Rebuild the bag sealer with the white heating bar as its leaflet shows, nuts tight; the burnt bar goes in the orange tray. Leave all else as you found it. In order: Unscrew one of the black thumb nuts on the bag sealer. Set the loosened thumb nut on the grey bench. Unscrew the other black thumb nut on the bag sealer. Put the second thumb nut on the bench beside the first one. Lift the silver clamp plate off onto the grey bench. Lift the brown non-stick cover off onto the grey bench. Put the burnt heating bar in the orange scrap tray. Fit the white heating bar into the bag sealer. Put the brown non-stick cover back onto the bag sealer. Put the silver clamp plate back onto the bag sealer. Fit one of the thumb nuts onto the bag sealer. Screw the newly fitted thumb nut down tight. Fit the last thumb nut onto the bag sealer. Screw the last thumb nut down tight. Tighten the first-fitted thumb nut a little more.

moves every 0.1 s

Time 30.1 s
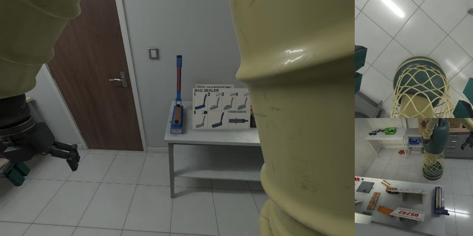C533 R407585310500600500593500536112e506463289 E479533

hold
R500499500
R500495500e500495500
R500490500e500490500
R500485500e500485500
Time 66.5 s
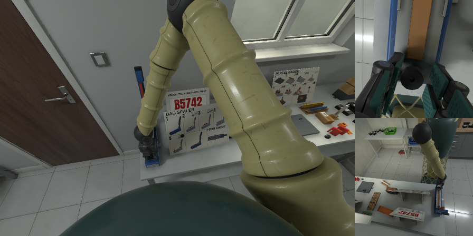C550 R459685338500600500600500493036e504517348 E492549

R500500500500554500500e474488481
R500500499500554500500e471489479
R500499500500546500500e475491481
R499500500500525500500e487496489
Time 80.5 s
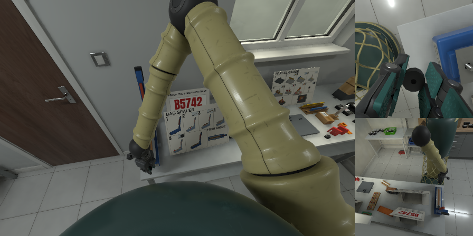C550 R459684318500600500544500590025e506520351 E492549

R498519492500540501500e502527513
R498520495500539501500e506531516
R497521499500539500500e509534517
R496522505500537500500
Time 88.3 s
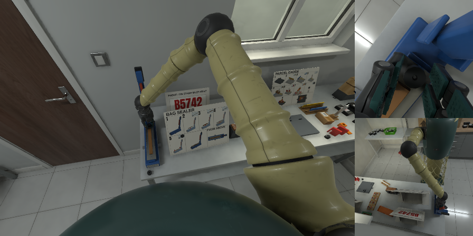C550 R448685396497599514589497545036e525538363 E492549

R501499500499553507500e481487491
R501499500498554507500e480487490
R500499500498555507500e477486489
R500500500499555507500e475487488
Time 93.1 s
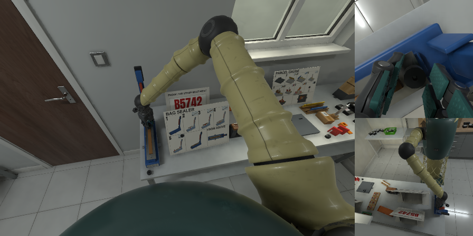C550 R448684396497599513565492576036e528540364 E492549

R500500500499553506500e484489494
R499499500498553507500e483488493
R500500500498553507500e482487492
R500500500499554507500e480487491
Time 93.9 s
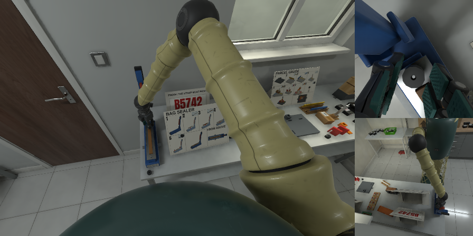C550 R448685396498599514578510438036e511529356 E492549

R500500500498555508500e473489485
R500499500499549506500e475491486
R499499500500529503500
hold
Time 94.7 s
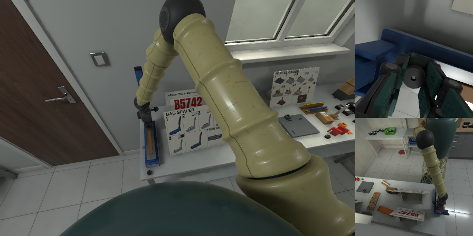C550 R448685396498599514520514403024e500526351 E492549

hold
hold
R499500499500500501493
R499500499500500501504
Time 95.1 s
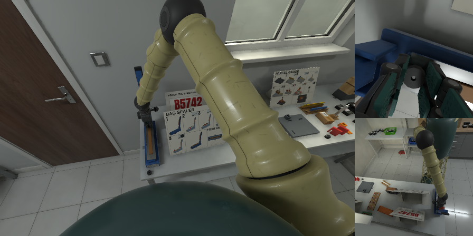C550 R448685396498599514520514403024e501526351 E492549

hold
hold
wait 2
R500500499501477497500
R500500499501453494500e524509514
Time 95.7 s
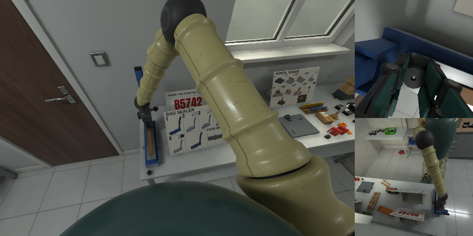C550 R448685396498599514533514407024e502526352 E492549

R500500499501445493500e532512518
R500500499501445493500e531514517
R500500499501445493500e529515515
R500500499501444492500e528515514
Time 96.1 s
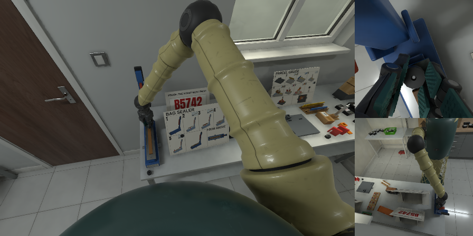C550 R448684396497599514592508461023e514531358 E492549

R500500499501444492500e526515513
R500500499501445493500e523515511
R500501499501446493500e521515510
R500501499501447493500e518514508
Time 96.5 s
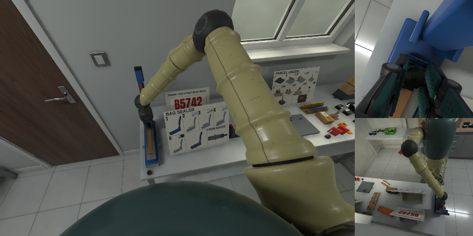C550 R448684396497599514595499532023e525537363 E492549

R500501499501448492500e515513507
R500501499502448492500e513513506
R500501499502447493500e512512505
R500501499501448493500e514514506
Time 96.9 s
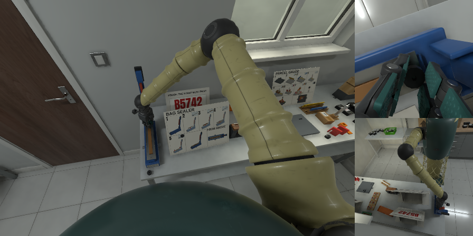C550 R448684396497599513534489593023e531542366 E492549

R500501499501448493500e516516506
R500501499502450493500e512513505
R500501499502461495500e507508503
R500501499500481497500
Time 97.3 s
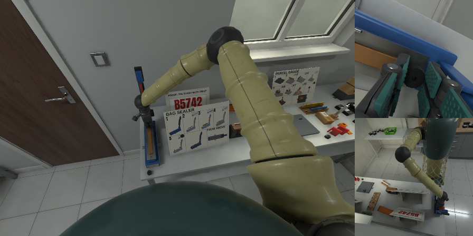C550 R448685396497599513464487592023e536548368 E492549

R500501499500495499515
R500501499500500500513
hold
hold
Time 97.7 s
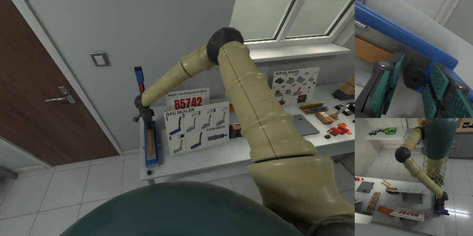C550 R448685396497599513460487591036e537548368 E492549

R500500500500511501500e492493497
R499500500499531504500e486488495
R498499499499545506500e487489495
R500499500499551507500e489490496
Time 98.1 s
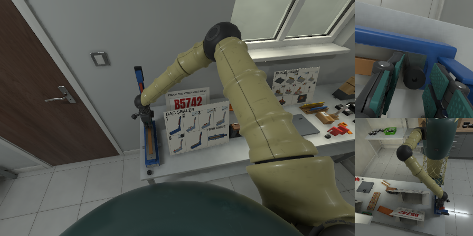C550 R448684396497599513499487599036e533543366 E492549

R500500500498552507500e489490496
R500499501498552507500e487490496
R499500500499552507500e486489495
R500500499499553507500e485488493
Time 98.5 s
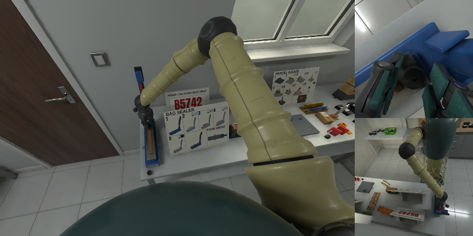C550 R447685396497599513563492577036e527539364 E492549

R500500499498553507500e484488492
R500499500498553507500e482487492
R500499500499554507500e480486491
R500500499499555507500e477487489
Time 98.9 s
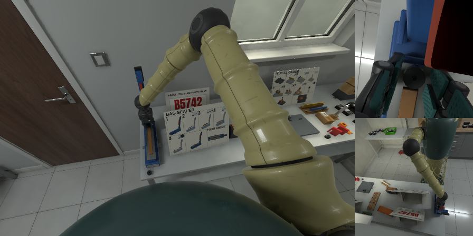C550 R447685396497599514600504497036e519534361 E492549

R500500499498555507500e476488488
R500499500498555507500e475487487
R499500500499554507500e474488487
R499500500499554507500
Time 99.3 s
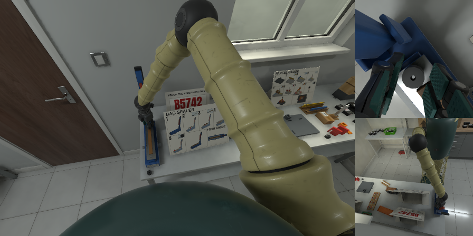C550 R448685396498599514564512424036e508528355 E492549

R500500500499551507500
R500500500499532504500
R500499500
hold
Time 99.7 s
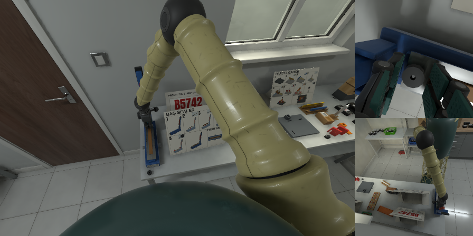C549 R448685396498599513520513403036e501526351 E492549

R501500500500500500484
hold
hold
R500500499501499500492
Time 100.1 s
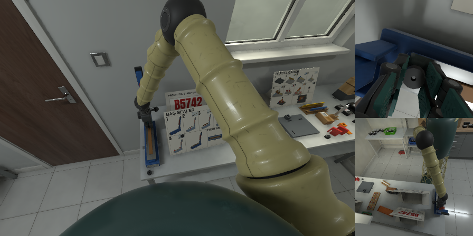C550 R448685396498599513520513403024e501526351 E492549

hold
R500500499500500500500
R500500499500500500504
hold
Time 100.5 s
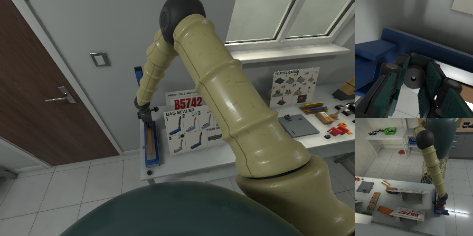C550 R448685396498599514520514403024e501526351 E492549

hold
hold
hold
R500500499501477497500e515505508
R500499499501454494500
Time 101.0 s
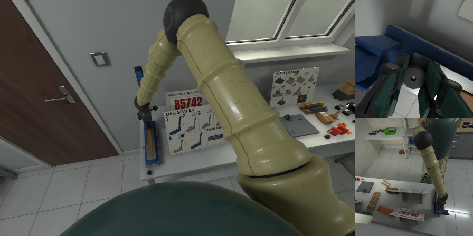C549 R448685396498599514533514407024e503526352 E492549

R500500500501446493500
R500500500501445493500e529513516
R500500500501445493500e530515516
R500500500501444493500e529515514
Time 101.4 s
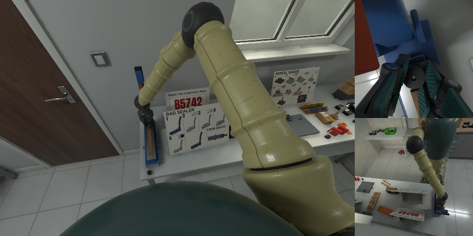C550 R448685396498599514592508461023e515531359 E492549

R500500499501444493500e526515512
R500500499501445492500e523515511
R500500499502447492500e519514509
R500500499502448493500e517513508
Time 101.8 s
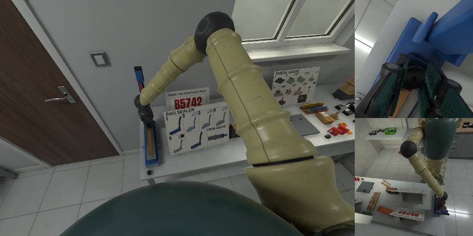C550 R448684396497599514586496550023e525537363 E492549

R500500499501448493500e515512507
R500501499501448492500e512512506
R500501499502448492500e511511505
R500501499502447493500e513513505
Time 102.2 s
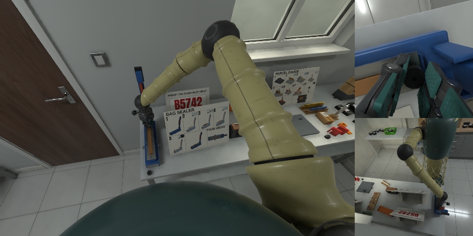C550 R448685396497599513524488596023e532543366 E492549

R500501499501448493500e515515505
R500501499501450493500e512513504
R500501499501461495500e507508503
R500501499501481497500e502503501
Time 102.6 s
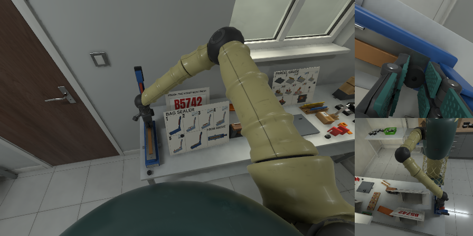C550 R448685396497599512461487591023e537548368 E492549

R500501499501495499514
R500501499500500500513
hold
hold
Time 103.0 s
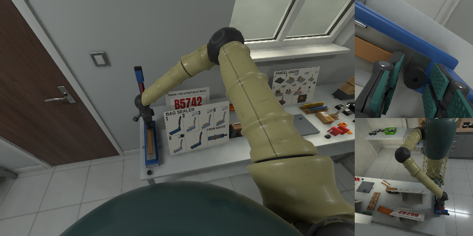C550 R448685396497599512460487591036e537548368 E492549

R500500500500511501500e490491497
R500499500500531504500e485486495
R499499499499546506500e487488495
R500499499499551507500e490491496
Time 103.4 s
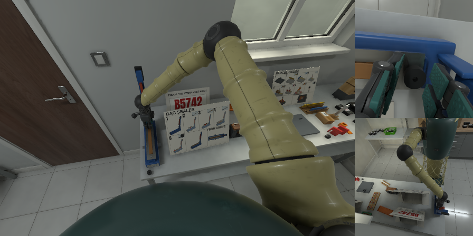C549 R448685396497599513500487599036e533543366 E492549

R500499500499551507500e489490496
R500499501498552507500e487489496
R499499500498553507500e486490495
R499500499499552507500e485490494
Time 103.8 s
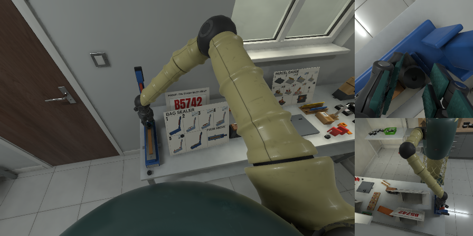C550 R448685396497599513578494563036e528539364 E492549

R500500499499552507500e483489493
R501499500498554507500e481487492
R499500500498554507500e480488491
R499500500499554507500e478487489
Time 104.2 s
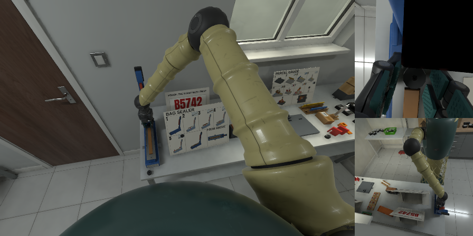C550 R447685396497599513600503497036e519534361 E492549

R500499500499555507500e476486488
R501499500498555507500e475487487
R500500500498555508500e474488486
R500501500499555507500e473489485
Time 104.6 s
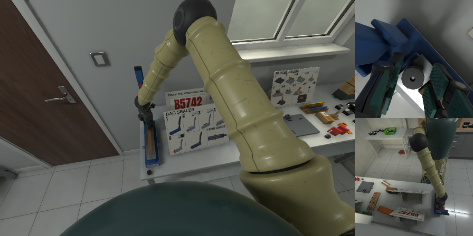C550 R448685396497599513564512424036e509528355 E492549

R499500500499551507500e474490486
R499500499499532504500e483495491
R500499500500511501500e494498496
hold
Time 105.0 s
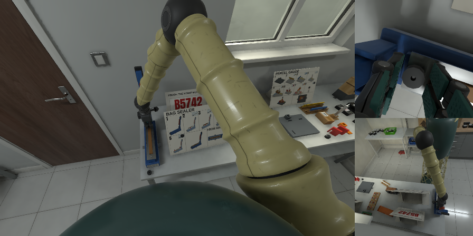C550 R448685396498599514520514403036e502526351 E492549

R501500500500500500484
hold
hold
hold
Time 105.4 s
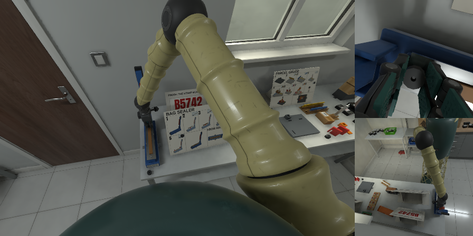C550 R448685396498599513520514403025e502526351 E492549

R500500500500499500493
hold
hold
R500500499501480498500
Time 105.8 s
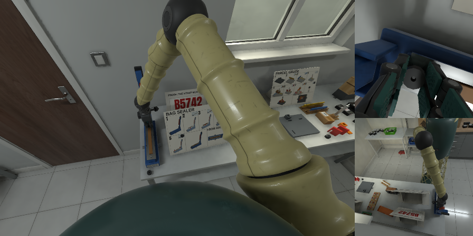C550 R448685396498599513524513404024e502526352 E492549

R500500499502459495500e519506511
R500500499502451494500
R500500499501451493500
R500500499501451493500e526512514
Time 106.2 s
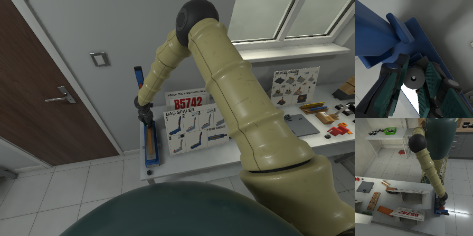C550 R448685396498599514582510444023e510529356 E492549

R500500499501451493500e527514514
R500500499501451494500e525514512
R500500499501451494500e522514510
R500500499501452493500e520514509
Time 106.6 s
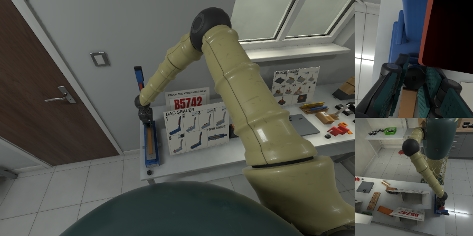C550 R448685396496599514600503506023e521534361 E492549

R500500499501452493500e517513508
R500500499501451493500e515512507
R500500499501451493500e513512507
R500500499502452493500e511511505
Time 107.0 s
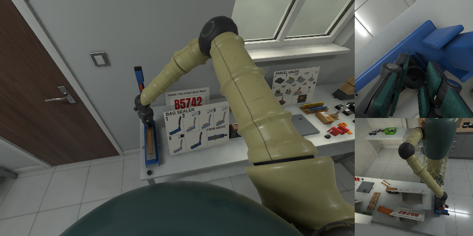C550 R448685396496599513563492577023e529540365 E492549

R500500499502451493500e510510504
R500500499502451493500e508509504
R499500499502451493500e507508504
R499500499502451493500e507508503
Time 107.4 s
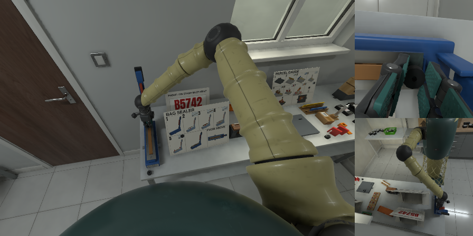C550 R448685396497599513494487599023e533545367 E492549

R499500499502455494500e506507502
R500501499501471496500
R500501499500490498515
R499501499500499500513
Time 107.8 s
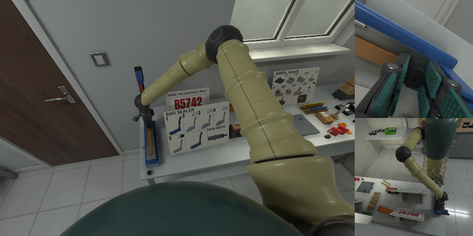C550 R448685396497599513460487591028e535546367 E492549

R499501499500500500500
R500499500
R500499500500504500500
R500499499500522503500e489489496
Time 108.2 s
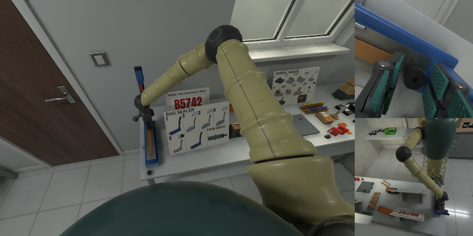C550 R447685396497599513466487593036e535546367 E492549

R500499499499542506500
R500499500499551507500
R500500500499552507500e487490495
R500499500498552507500e488491495
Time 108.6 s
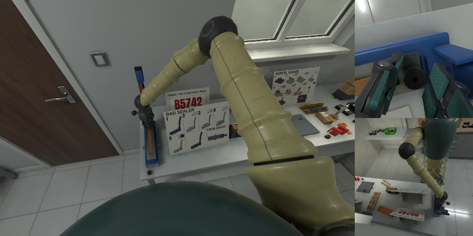C550 R448685396497599513540489591036e529540365 E492549

R501500500498552507500e486490494
R500499500499553507500e483488493
R500500500498552506500e482488492
R500500500498553507500e480488491
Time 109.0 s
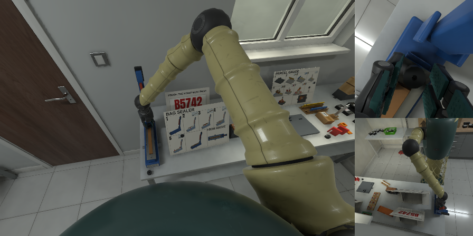C549 R448685396497599513593498536036e522535362 E492549

R500500501499554507500e478487490
R500500500499555507500e476487489
R500500499498555507500e474487487
R500499499498555507500e473487485
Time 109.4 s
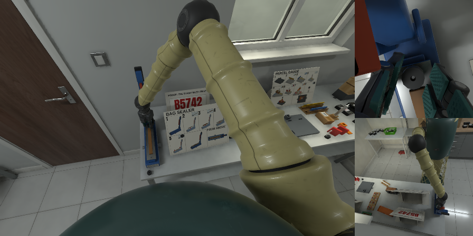C550 R448685396497599513593507464036e511530357 E492549

R500499500499554507500e473489485
R499500500499554507500e473490484
R499500499499555507500e472492484
R500499499499540505500e480494488
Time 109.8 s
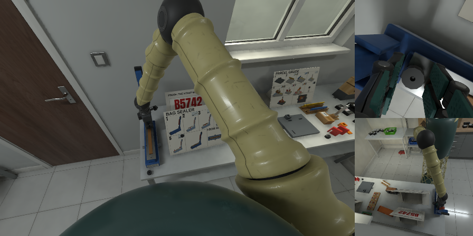C550 R448685396498599513535513407036e499525350 E492549

R500499500500518502500
hold
R500500500500500500484
hold
